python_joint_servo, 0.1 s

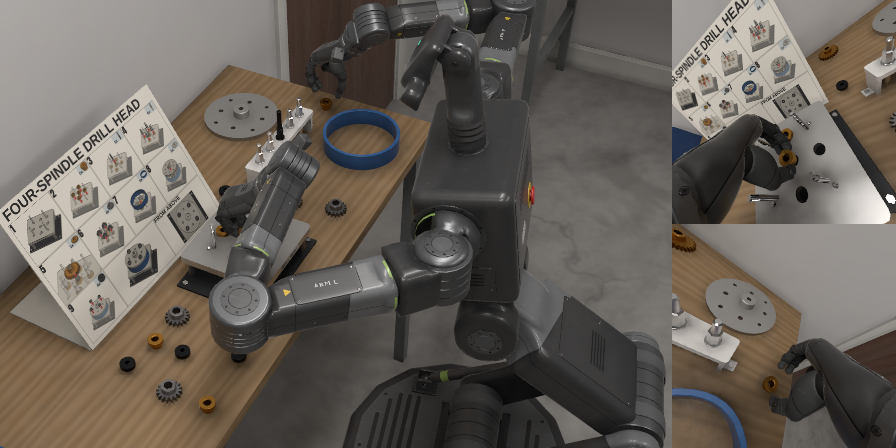R joints 92 98 -80 125 -116 67 -127, 410 -454 55, 0 0 -100, 94 -35 0, 42, tips 15 18 124, 24 75 125, 6 75 125, -10 40 66, -21 39 60. L joints 98 34 -78 129 59 -97 85, 438 66 91, 1 -1 -100, -100 8 -1, 20, tips 15 -30 124, 23 -64 125, 6 -65 125, -10 -43 56, -22 -42 51. Torso joints 184. Camera -45 1357 1391, 17 -71 -68, -97 -23 0
right.servo_j([1.601, 1.718, -1.395, 2.186, -2.025, 1.175, -2.220])
right.gripper.move(0.042)
right.move_thumb(0.015, 0.018, 0.124)
right.move_index(0.024, 0.075, 0.125)
right.move_middle(0.006, 0.075, 0.125)
right.move_ring(-0.010, 0.040, 0.066)
right.move_little(-0.021, 0.039, 0.060)
left.servo_j([1.718, 0.602, -1.369, 2.244, 1.026, -1.685, 1.477])
left.gripper.move(0.020)
left.move_thumb(0.015, -0.030, 0.124)
left.move_index(0.023, -0.064, 0.125)
left.move_middle(0.006, -0.065, 0.125)
left.move_ring(-0.010, -0.043, 0.056)
left.move_little(-0.022, -0.042, 0.051)
torso.move(0.184)

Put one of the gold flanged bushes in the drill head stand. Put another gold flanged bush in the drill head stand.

right.servo_j([1.589, 1.721, -1.407, 2.191, -2.044, 1.153, -2.212])
right.move_thumb(0.015, 0.019, 0.124)
right.move_index(0.024, 0.074, 0.125)
right.move_middle(0.006, 0.074, 0.125)
right.move_ring(-0.010, 0.040, 0.065)
left.servo_j([1.717, 0.597, -1.373, 2.242, 1.022, -1.689, 1.478])
left.gripper.move(0.005)
left.move_thumb(0.017, -0.049, 0.118)
left.move_index(0.021, -0.054, 0.122)
left.move_middle(0.006, -0.057, 0.121)
left.move_ring(-0.010, -0.043, 0.055)
